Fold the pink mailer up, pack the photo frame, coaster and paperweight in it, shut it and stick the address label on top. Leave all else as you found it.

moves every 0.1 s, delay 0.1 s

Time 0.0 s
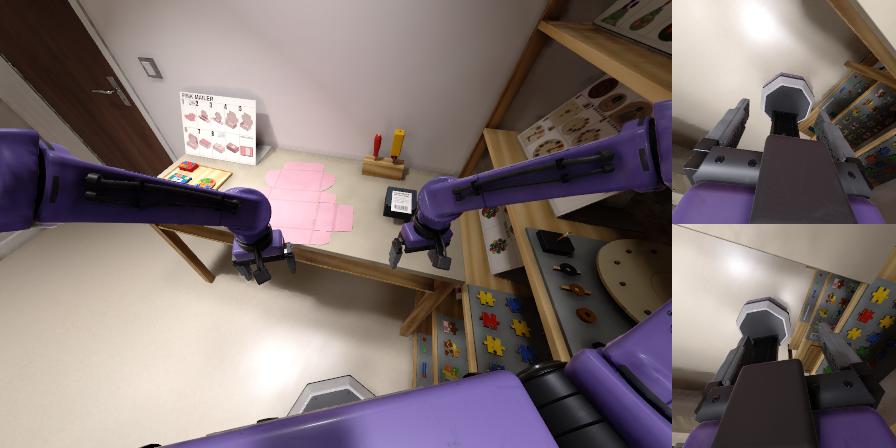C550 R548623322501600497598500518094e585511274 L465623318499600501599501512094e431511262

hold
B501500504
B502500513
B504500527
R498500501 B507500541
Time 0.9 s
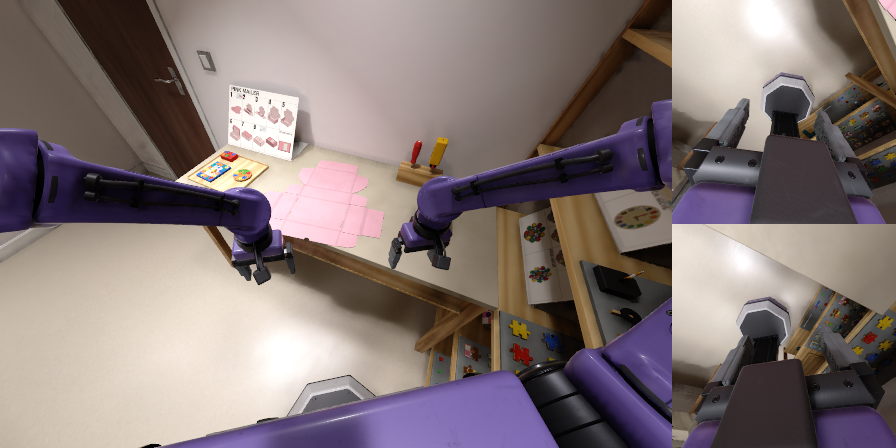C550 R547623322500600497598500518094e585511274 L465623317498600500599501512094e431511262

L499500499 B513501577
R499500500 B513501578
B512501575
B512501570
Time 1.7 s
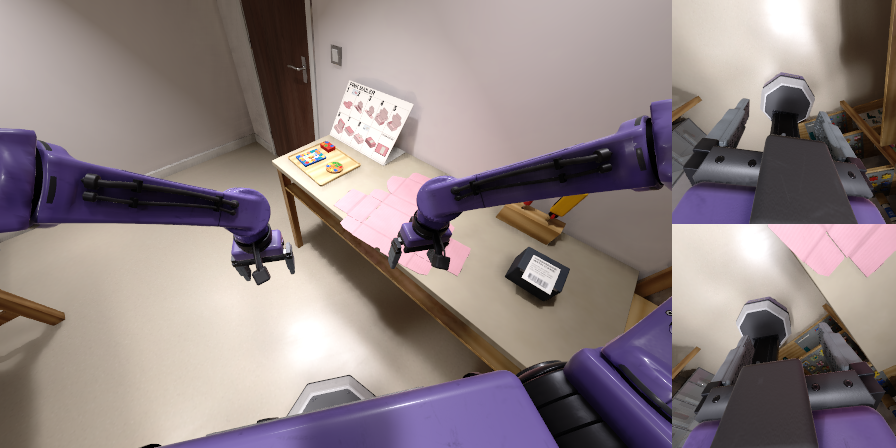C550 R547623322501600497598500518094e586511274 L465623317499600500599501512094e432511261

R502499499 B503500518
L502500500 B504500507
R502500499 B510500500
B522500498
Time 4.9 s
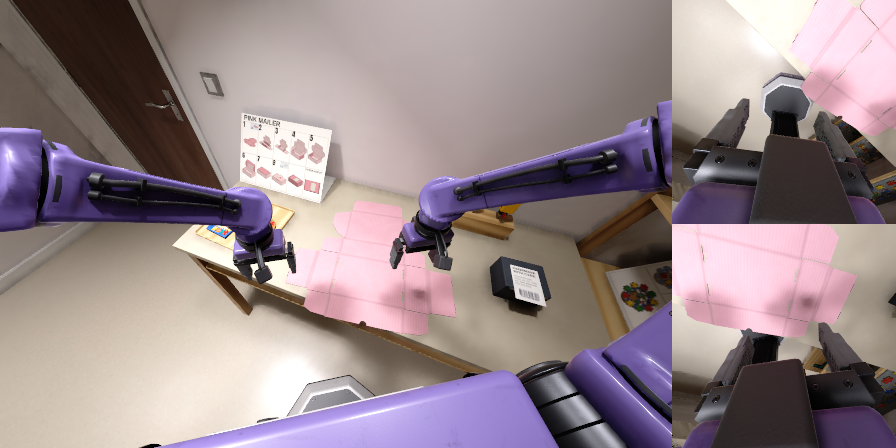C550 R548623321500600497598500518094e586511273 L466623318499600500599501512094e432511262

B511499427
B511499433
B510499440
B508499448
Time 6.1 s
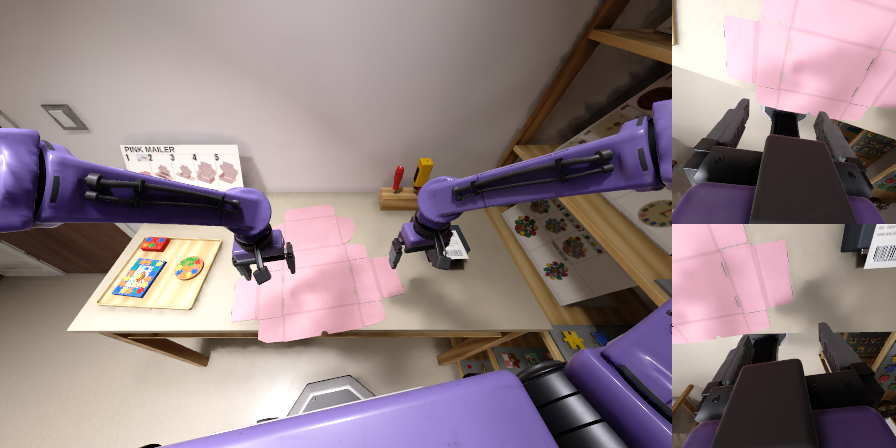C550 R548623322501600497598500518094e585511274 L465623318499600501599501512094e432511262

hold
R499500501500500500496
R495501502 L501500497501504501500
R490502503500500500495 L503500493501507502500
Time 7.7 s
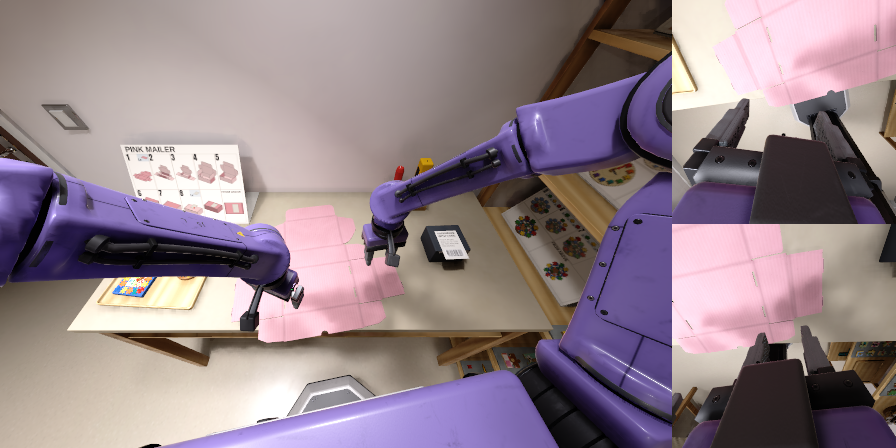C550 R526632328501600496598500517047e567515289 L472627302489598514587516454094e440507255

R480514505 L506509487503521504500
R479514506501500501491 L506510489503521505500e514500497
R480515505 L505511490503520505500
R481515504500500500491 L503513490503521505500e512502502
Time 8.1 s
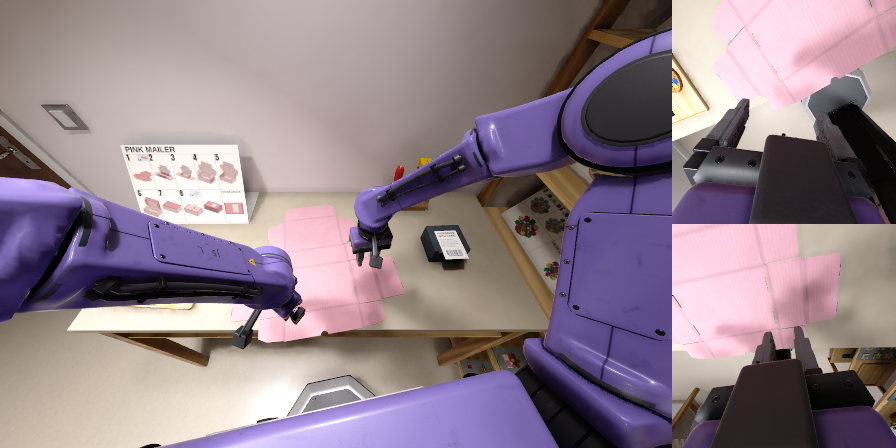C550 R518637330500600497598500517029e560519294 L474631296488597521571524434094e446506253

R483516503500500500500 L503514491503521504500e510503506
R483517502500500500491 L505515492503521504500e509505509
R484518501 L505516493503521504500e512506509
R486519500500500500495 L505516494503521505500e514507509
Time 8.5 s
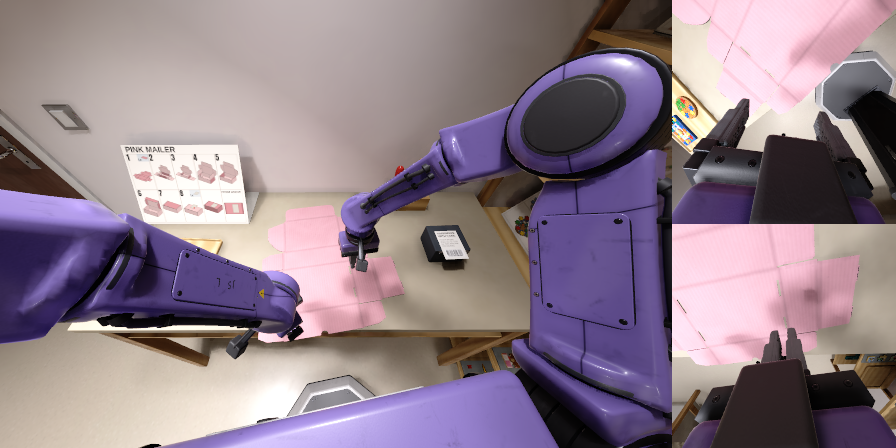C550 R512643330501600496598500517011e553523298 L475637292489595528549530418094e450508256

R487518501 L504517496504521505500e516508509
R487517502501500501495 L503517497504520504500e515510512
R488517501 L502518498503520504500e507512519
R488517501 L501519499503519504500e498515527
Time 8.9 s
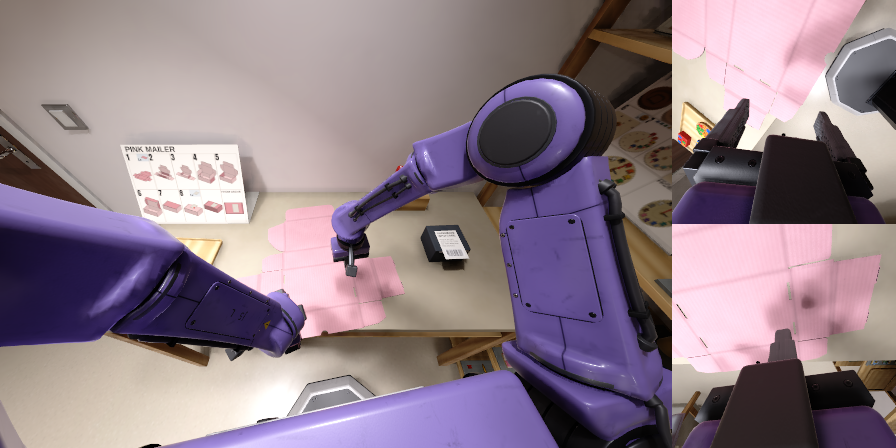C550 R507650331500600497598500517000e547528301 L475644290492593535524536410094e455512261

R489518501 L500523500506514504500e495524536
R490517501 L500527502510509504500e498533542
R492518500 L500533503513504503500e502547549
R493519500500500500500 L500539504515502502500e506558550
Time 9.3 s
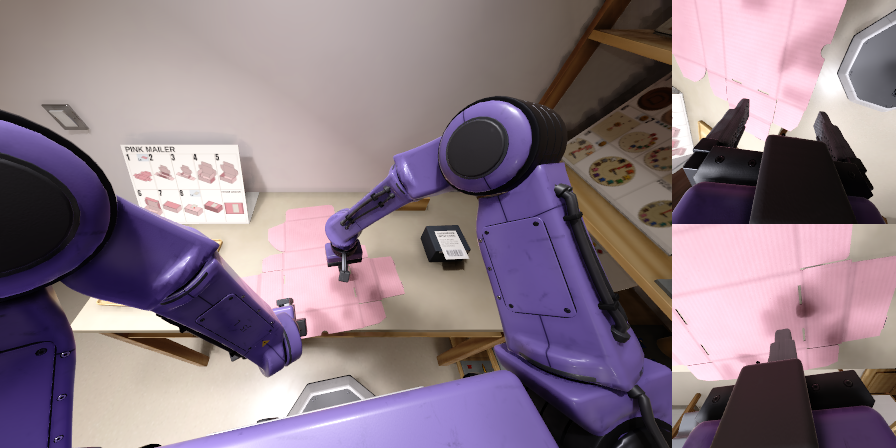C550 R504657331500600497598500517000e543533303 L474654290492589545510546412094e455523275

R494519501 L500540504513501501500e504564546
R494518501 L500538505510501501500e499562537
R495516501 L499533509506500501500e490552528
R495516499 L497530513e483543521
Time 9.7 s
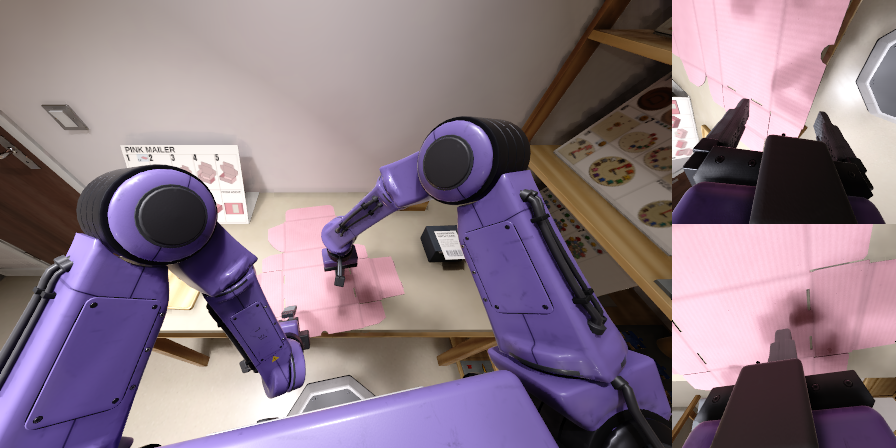C550 R501664331500600496598500517000e539538305 L474669292492582557508557418094e454545290

R496514499 L497526517e477535516
R497512499 L497523517e476529512
R498508499 L498515512
hold
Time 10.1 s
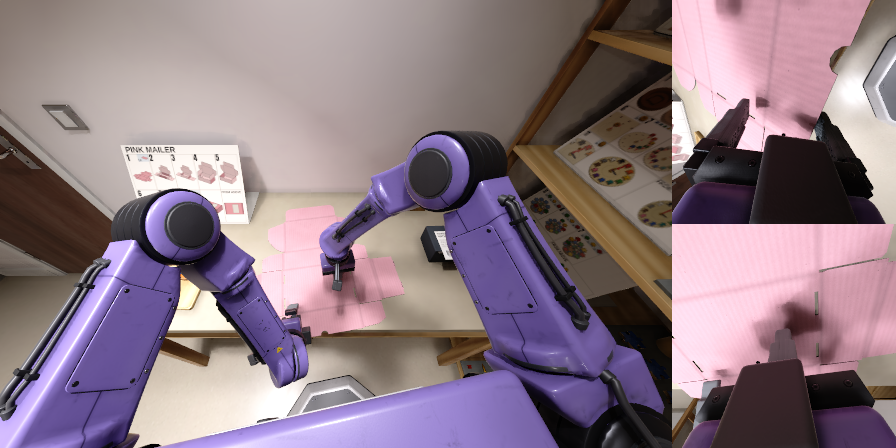C550 R500668331500600496598500517000e537542306 L473678298491581557508558419094e447556295

hold
L500499499
hold
hold
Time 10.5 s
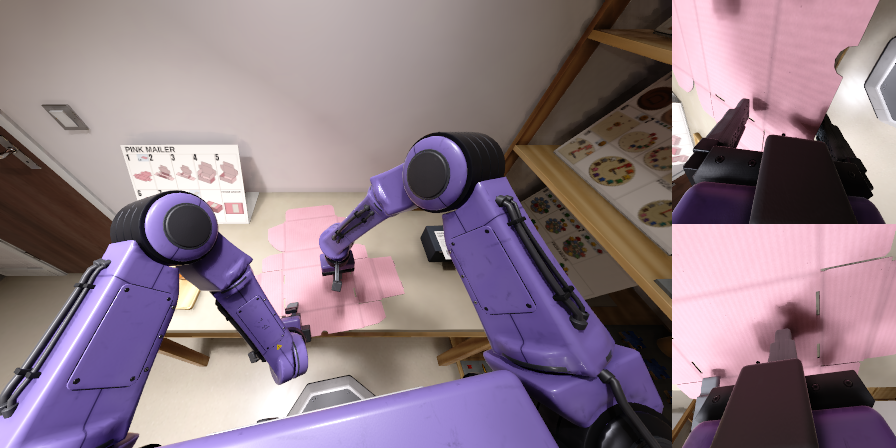C550 R500668331500600497598500517000e537542307 L473678298491581557508558419094e446556295

R500501501
R501502500 L500500500
R501503500
R501504500
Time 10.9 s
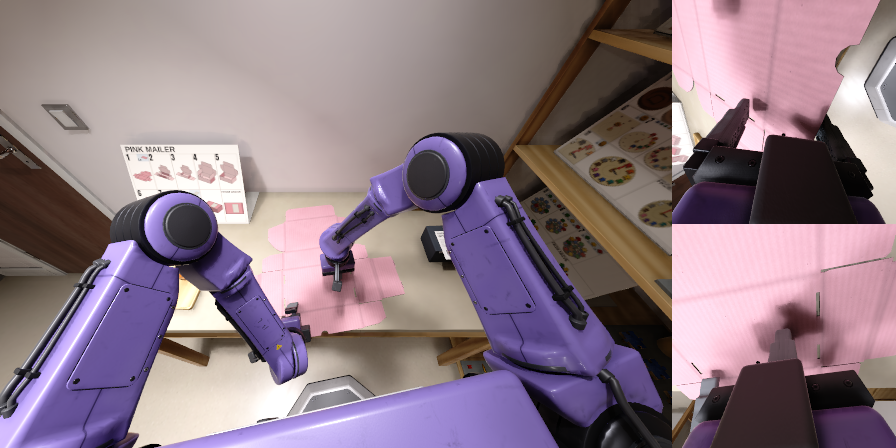C550 R500669331500600497598500517000e537542307 L473678298491581557508558419094e446556295

R500504500
R500504500
R500503500
R501503500
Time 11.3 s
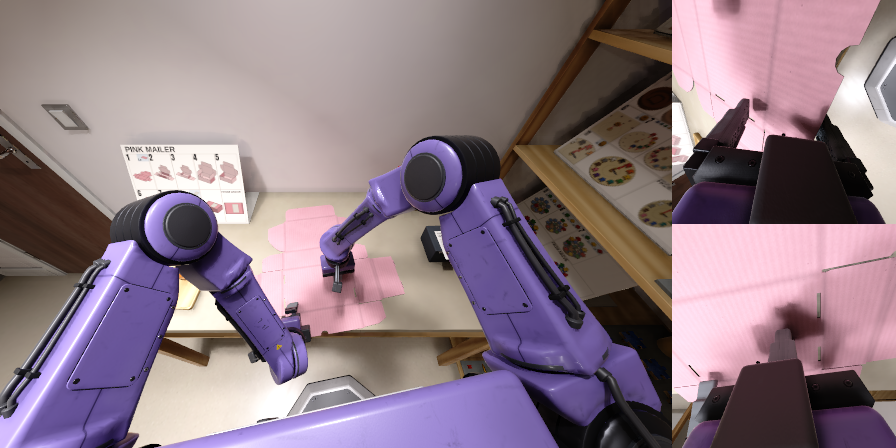C550 R500670331500600497599500517000e536544307 L473678298491581557508558419094e446556295

R501503500
R500503500
R500503500
hold
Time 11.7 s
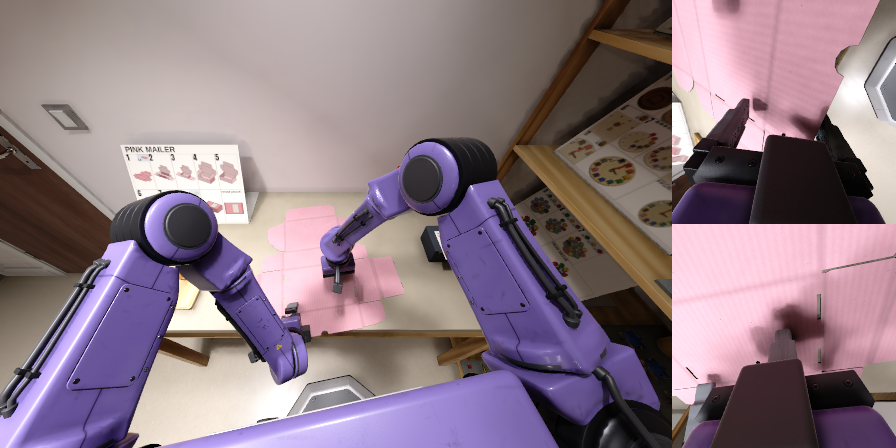C550 R500671331500600497598500517000e536544307 L473678298491581557508558419094e446556295

R500503500
hold
R500500500
hold
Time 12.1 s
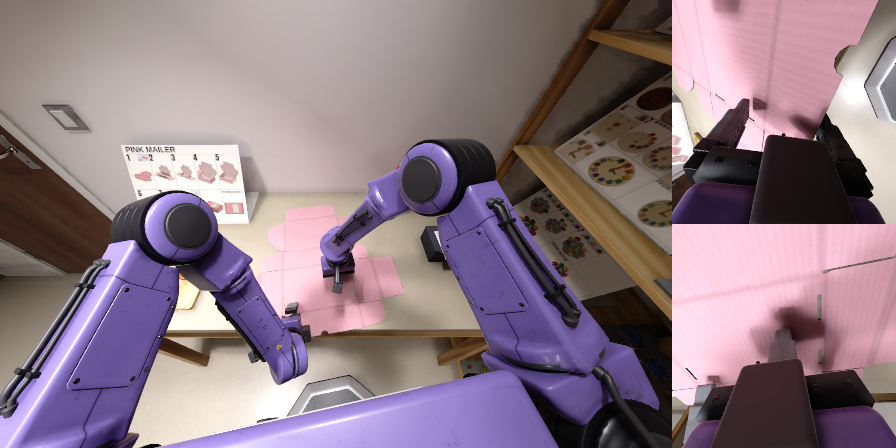C550 R500672332500600497598500517000e536545308 L473678298491581557508558419094e446556295

hold
hold
hold
hold
